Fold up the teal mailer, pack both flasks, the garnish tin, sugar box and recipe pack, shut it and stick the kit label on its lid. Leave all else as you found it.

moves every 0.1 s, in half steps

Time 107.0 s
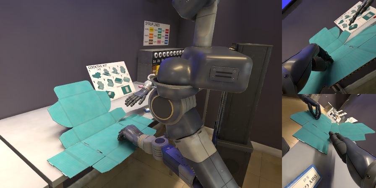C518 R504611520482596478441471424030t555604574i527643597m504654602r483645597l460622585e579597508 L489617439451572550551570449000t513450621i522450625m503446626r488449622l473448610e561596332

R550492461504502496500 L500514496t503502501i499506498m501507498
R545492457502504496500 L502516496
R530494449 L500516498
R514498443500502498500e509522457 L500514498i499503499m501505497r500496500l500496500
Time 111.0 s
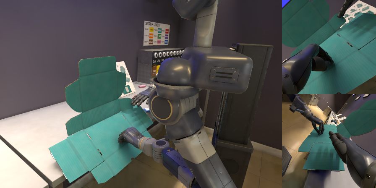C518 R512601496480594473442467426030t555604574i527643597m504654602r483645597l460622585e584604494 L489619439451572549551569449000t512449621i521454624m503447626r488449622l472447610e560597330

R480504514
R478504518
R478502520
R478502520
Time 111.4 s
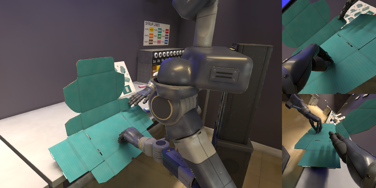C518 R508602500480594473442466426030t555604574i527643597m504654602r483645597l460622585e582602498 L489619439451572549551569449000t512449621i521454624m503447626r488449622l472447610e560597330

R480504520
R478504518
R476504514500500500500
R481504510r499500500
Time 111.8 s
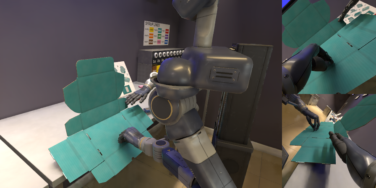C518 R503603504480594473442466425030t555604574i527643597m504654602r483645597l460622585e580600503 L489619439451572549551569449000t512449621i521454624m503447626r488449622l472447610e560597330

R485502506e499492512
R492500503
hold
Rr499500500
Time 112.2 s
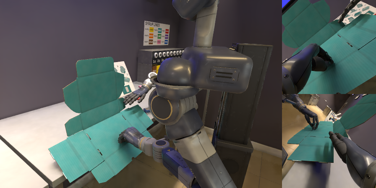C518 R501604505480594473443466425030t555604574i527643597m504654602r483645597l460622585e580599505 L489619439451572549551569449000t512449621i521454624m503447626r488449622l472447610e560597330

hold
hold
R506498501r499500500
R514498501
R522498504
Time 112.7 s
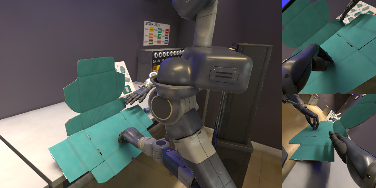C518 R503603506480594473442466426030t555604574i527643597m504654602r482645597l460622585e580599504 L489619439451572549551569449000t512449621i521454624m503447626r488449622l472447610e560597330

R527496507
R529496513
R528496517
R526498523
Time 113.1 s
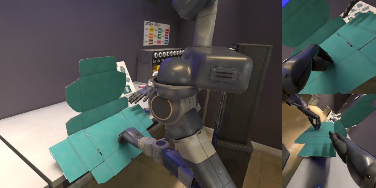C518 R509603509480594473442466426030t555604574i527643597m504654602r482645597l460622585e583599503 L489619439451572549551569449000t512449621i521454624m503447626r488449622l472447610e560597330

R524498523
R518498518r501500500
R515498512
R507498507
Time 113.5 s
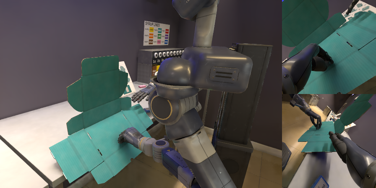C518 R513603513480594473442466426030t555604574i527643597m504654602r483645597l460622585e585598504 L489620439451572549551569449000t512449621i521454624m503447626r488449622l472447610e560597330

hold
hold
R501500488
R505498476
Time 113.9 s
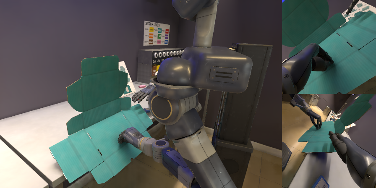C518 R513603512480594473442466426030t555604574i527643597m504654602r483645597l460622585e585598504 L489620439451572549551569449000t512449621i521454624m503447626r488449622l472447610e560597330

R508498467e508510479
R508496459
R503496456
R495498457
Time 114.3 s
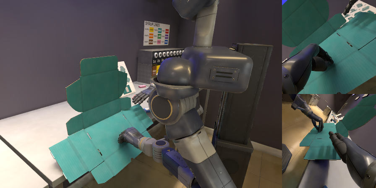C518 R514602504480594473442466425030t555604574i527643597m504654602r483645597l460622585e586601498 L489620439451572549551569449000t512449621i521454624m503447626r488449622l472447610e560597330

R482500462
R473500469
R467500490
R462504512
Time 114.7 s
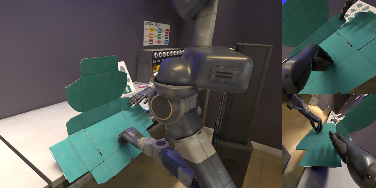C518 R508602500480594473442467425030t555604574i527643597m504654602r483645597l460622585e583603497 L489620439451572549551569449000t512449621i521454624m503447626r488449622l472447610e560597330

R463506522
R465506522e490484533
R470504517r499500500
R477502512
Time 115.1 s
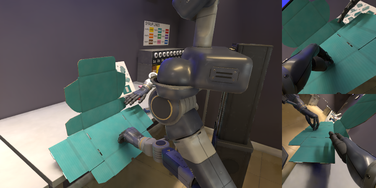C518 R501604504480594473443466425030t555604574i527643597m504654602r483645598l460622585e580600504 L489619439451572549551569449000t512449621i521454624m503448626r488449622l472447610e560597330

hold
hold
hold
hold
hold
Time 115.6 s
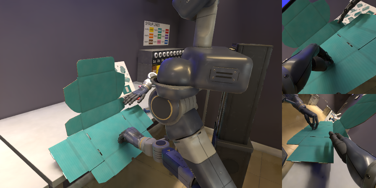C518 R501604505480594473442466425030t555604574i527643597m504654602r483645598l460622585e580599505 L489619439451572549551569449000t512449621i521454624m503448626r488449622l472447610e560597330

hold
hold
hold
hold
hold
R498500500
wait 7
Rr499500499
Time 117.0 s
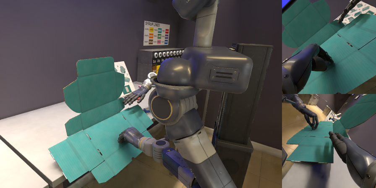C518 R500604505480594473442466425030t555604574i527643597m504654602r483645598l460622585e579599505 L489619439451572549551569449000t512449621i521454624m503448626r488449622l472447610e560597330

hold
hold
hold
Rr500501500
hold
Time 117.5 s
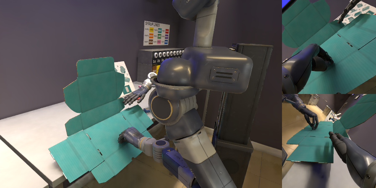C518 R500604505480594473442466425030t555604574i527643597m504654602r482646597l460622585e579599505 L489619439451572549551569449000t512449621i521454624m503448626r488449622l472447610e560597330

Rr500499501
Rr500500501
hold
hold
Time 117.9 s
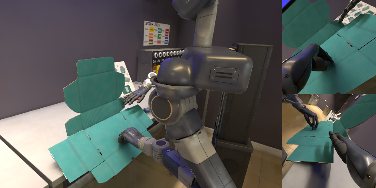C518 R500604505480594473442466426030t555604574i527643597m504654602r483645597l460622585e579599505 L489619439451572549551569449000t512449621i521454624m503448626r488449622l472447610e560597330

Rr499501499
hold
hold
Rr499499501
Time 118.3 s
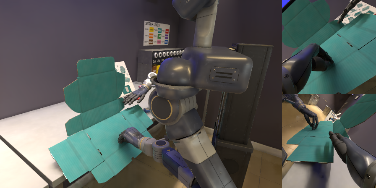C518 R500604505480594473442466425030t555604574i527643597m504654602r482646597l460622585e579599505 L489619439451572549551569449000t512449621i521454624m503448626r488449622l472447610e560597330

Rr499499500
Rr500501499
Rr501500500
Rr500499501
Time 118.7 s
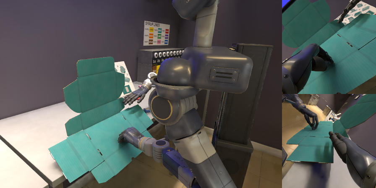C518 R500604505480594473442466426030t555604574i527643597m504654602r483646597l460622585e579599505 L489619439451572549551569449000t512449621i521454624m503448626r488449622l472447610e560597330

Rr500499501
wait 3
Rr499500500
hold
hold
R508498499
R520498502r499500499
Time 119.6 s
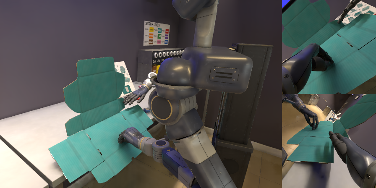C518 R501604505480594473442466425030t555604574i527643597m504654602r482645597l460622585e580599505 L489619439451572549551569449000t512449621i521454624m503448626r488449622l472447610e560597330

R532496505
R537496508r501500500
R536496516r501500500
R531498526r500500501
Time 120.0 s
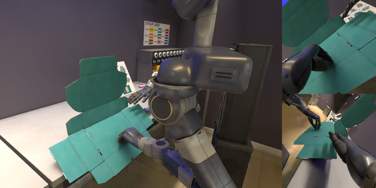C518 R508603507479594473442466426030t555604574i527643597m504654602r483645597l460622585e583600502 L489620439451572549551569449000t512449621i521454624m503447626r488449622l472447610e560597330

R527498531500500500500
R523498533
R519498526
R514498518r500500499e511488509
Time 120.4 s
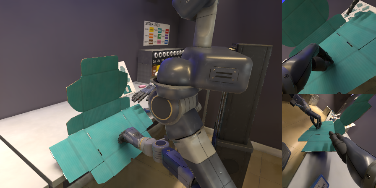C518 R514603514479594473442466426030t555604574i527643597m504654602r482645598l460622585e585598504 L489620439451572549551569449000t512449621i521454624m503448626r488449622l472447610e560597330

hold
R502500500r500500499
hold
hold
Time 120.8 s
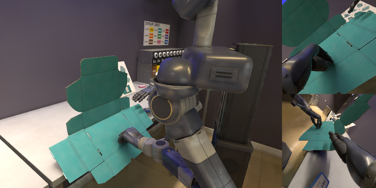C518 R515603515479594473442466426030t555604574i527643597m504654602r482645597l460622585e586597505 L489620439451572549551569449000t512449621i521454624m503447626r488449622l472447610e560597330

hold
L500498500
L498496500
L498494500
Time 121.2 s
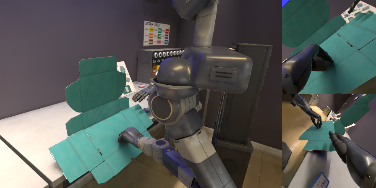C518 R515603515479594473442466426030t555604574i527643597m504654602r482645597l460622585e586597505 L489619439451572549551569449000t512449621i521454624m503448626r488449622l472447610e560597331

L498494500
R498500500 L498494502e513498509
R489506507 L498496502
R480512516498500502500 L496496500
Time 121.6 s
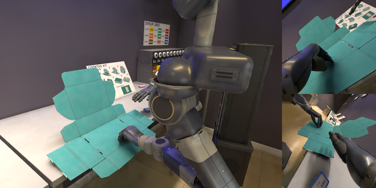C518 R514603516479594473442466426030t555604574i527643597m504654602r482645597l460622585e585597505 L489617439451572549551569449000t512449621i521454624m503448626r488449622l472447610e562596332

R469520523496498504500 L496498500t506477487i497515493m502513495r500504500l500504500
R459526528496498504500 L496500500t506482490i498512494m502512495
R455528529496498504500 L498498500t505487494i498510496m501511496
R454528531498500504500 L498498500t504491497i499507497m499510496
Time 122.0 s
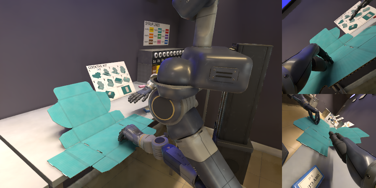C518 R506609522478592469444462426030t555604574i527643597m504654602r482645597l460622585e580595510 L489616439451572549551569449000t512451621i521454624m505447627r487453622l472451610e564596333

R453526529498500504500 L498496500t504496499i499504498m499508496
R451524525498498504500 L500494498t503500500i499502499m500506497
R449520523498498504500e465480528 L500494498t503506502i499498501m500502498r500498500l500499500
R448520520 L500494500t503501501m500503498r500496500l500496500
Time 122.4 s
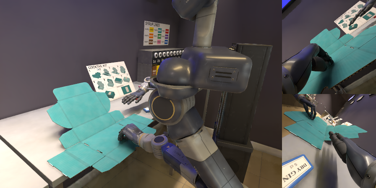C518 R495614528476591466446458427030t555604574i527643597m504654602r482645597l460622585e572591516 L488615439451572549551569449000t512452622i521453624m504448627r488453622l472451610e565596334

R446518520500500504500 L496488504502500502500t504499500i499500499m500503497
R446518520498498504500 L489482511502500504500t504499500
R446518520498498502500 L470486521t504497499i499502499m501505497
R446518520500498502500 L452494531t505494498i499504499m501506497
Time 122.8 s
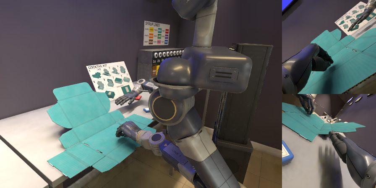C518 R482619533475590464448456427030t555604574i527643597m504654602r482645597l460622585e560587521 L485613442450571549550570449000t511451621i521452624m503447626r488449622l472447610e563599338

R448518519500500502500 L446498536t505493498i500505499m501507497
R450516517498500502500 L448502535t505492497i500506498
R458512516498498504500 L463510522t505495498i500504498m501506497
R471508511 L483516510t504502501i499500500m501504498
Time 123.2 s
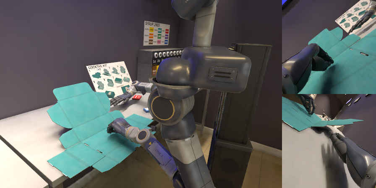C518 R471623537474588461450453427030t555604574i527643597m504654602r482645597l460622585e546580524 L474614450450571549550570449000t512450622i522453625m503447627r488449622l472447610e550608344

R488504503 L496512502t504495498i499503498m501506497
Lt504491496i499506497m501507496
R502498498 Lt505490496
Lt505486494i499508497m501509496
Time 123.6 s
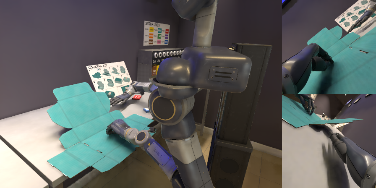C518 R470623538473588462450453427030t555604574i527643597m504654602r482645597l460622585e543578524 L474615450450571549550570449000t512450621i521453624m504447627r488449622l472447610e550608345

Lt505485493i498509496m501509495
Lt505487494i498508496
Lt505490495i498506497m501508496
L500498496t506485493i499508496m501510495
Lt506482491i499510495m501511495
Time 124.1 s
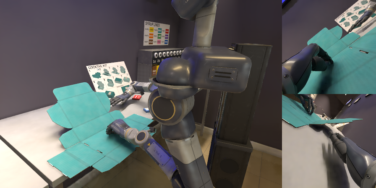C518 R469623538473588462450453427030t555604574i527643597m504654602r482645597l460622585e543578524 L473615450450571549550570449000t511450621i520454624m503446627r488449622l472447610e550608345

R502498496 Lt507481490i499511494
Li499510495
hold
Lt505481490m502511494
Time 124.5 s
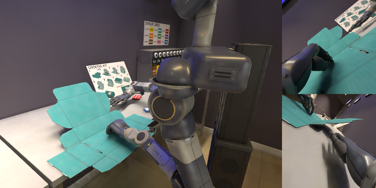C518 R470623538473588462450453427030t555604574i527643597m504654602r482645597l460622585e543578524 L473615450450571549550570449000t513449621i523455623m503447627r488449622l472447610e550608345

hold
Lt505479488i496510495m501512494
Lt505476486i496512494m500513493
Lt505476486
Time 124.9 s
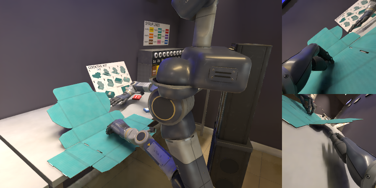C518 R470623538473588462450453427030t555604574i527643597m504654602r482645597l460622585e543578524 L473615450450571549550570449000t514447621i523456623m504447626r488449622l472447610e550608345

L502508498t505481489i496509495m501511494
L502516498t505483490
L500520498t506478486i497515492m502515493r500504500l500502500
L500524498t505483490i497513494m502513494l500504500
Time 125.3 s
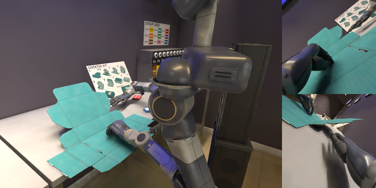C518 R470623538473588462450453427030t555604574i527643597m504654602r482645597l460622585e543578524 L473616450450570550549571450000t514447620i522454624m504447626r487450622l472448610e552607346

L500524498t504488494i497511495m501512495
Lt503492497i498509497m500511496
Lt503498500i498506498m501509497r501503499
R500498500 Lt502503502i498503499m500507498r500502499
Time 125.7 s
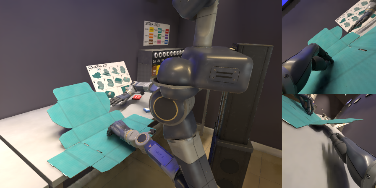C518 R470623538473588462450453427030t555604574i527643597m504654602r482645597l460622585e543578524 L474616450449570551549572450000t513448621i522453625m503447627r487452622l472451610e552607346

hold
Lt503502500m501507497
hold
L496522500
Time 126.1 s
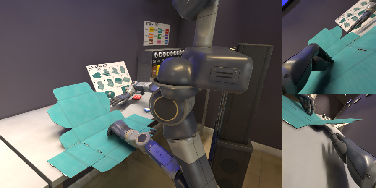C518 R470623538473588462450453427030t555604574i527643597m504654602r482645597l460622585e543578524 L474616450449570551548572450000t513450621i522453625m503448627r487453622l472451610e552607346

L496520500t503501501
L496518500i499503499
R495500493
R486500480
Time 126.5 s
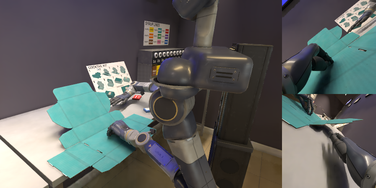C518 R470623538473588462450453427030t555604574i527643597m504654602r482645597l460622585e543578524 L474616450449570550549571450000t512450622i522453624m503448627r487453622l472451610e552607346

R476498465e507514493 L498516500
R465500452
R460500443498500502500
R458500439
